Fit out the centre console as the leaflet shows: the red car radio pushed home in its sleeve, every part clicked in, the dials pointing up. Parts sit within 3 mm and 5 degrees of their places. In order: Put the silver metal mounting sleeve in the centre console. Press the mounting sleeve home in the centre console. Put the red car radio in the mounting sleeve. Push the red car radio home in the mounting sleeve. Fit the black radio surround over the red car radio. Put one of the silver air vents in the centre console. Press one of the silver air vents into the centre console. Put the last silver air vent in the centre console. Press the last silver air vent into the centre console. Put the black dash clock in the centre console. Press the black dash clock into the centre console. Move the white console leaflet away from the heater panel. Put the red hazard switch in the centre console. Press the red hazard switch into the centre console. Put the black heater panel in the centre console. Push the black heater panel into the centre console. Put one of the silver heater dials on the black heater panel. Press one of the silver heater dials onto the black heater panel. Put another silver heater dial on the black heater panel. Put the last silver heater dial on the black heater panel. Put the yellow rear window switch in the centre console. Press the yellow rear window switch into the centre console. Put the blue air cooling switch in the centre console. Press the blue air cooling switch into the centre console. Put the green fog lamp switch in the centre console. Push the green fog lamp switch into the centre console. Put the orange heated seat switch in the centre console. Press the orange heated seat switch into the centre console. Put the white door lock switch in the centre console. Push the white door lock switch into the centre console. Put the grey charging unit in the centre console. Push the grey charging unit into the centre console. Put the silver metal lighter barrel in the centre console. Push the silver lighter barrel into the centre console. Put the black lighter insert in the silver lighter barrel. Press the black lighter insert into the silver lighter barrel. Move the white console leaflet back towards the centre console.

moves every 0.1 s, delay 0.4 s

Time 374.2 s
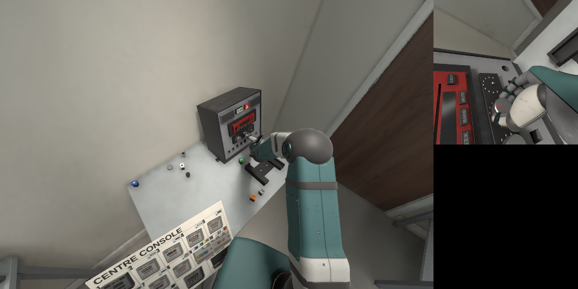C547 R542656413449508585568565534028t515526624i521568625m504569625e548564304 E527548

R497501504
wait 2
Rt500522494m501491498
hold
R497501504
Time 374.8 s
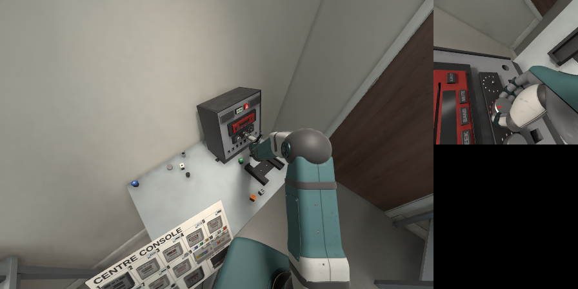C547 R541657413448509585567565534028t515526624i521567625m504569625e547565305 E527548

hold
Rt500516496i499489497m501493498
Rt500506499i500496499m500498499
Rt500499500i500501500m500501500
Rt500497500i500503500m500503500
Rt500495500i500505500m500505501
R498500503t500489500i500511500m500512501
Ri500509500m500514502
Rt500491500i500505500m500515502
Rt500494500m499514503
